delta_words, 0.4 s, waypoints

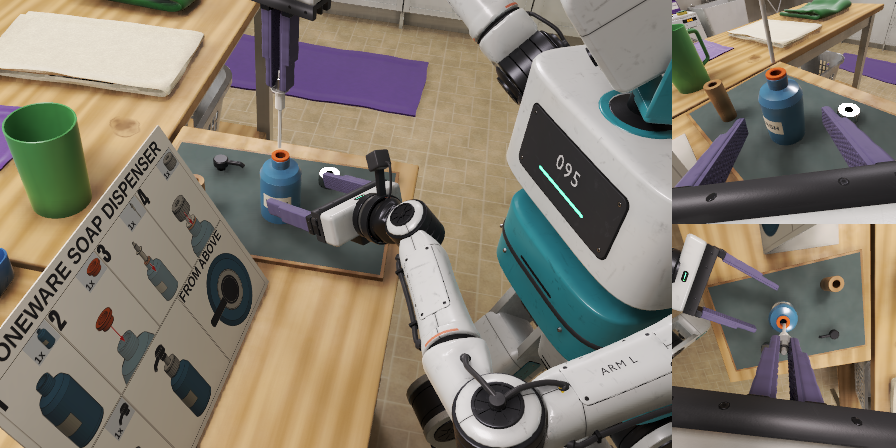R -51 540 872, -1 100 0, -87 0 50, 12. L -12 721 828, -58 41 71, 77 1 63, 100. Base. Camera 810, 4 69 73, 100 -6 0

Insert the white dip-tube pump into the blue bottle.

R right 1 down 59 tipaway 0 close 12 L down 2 B500500500
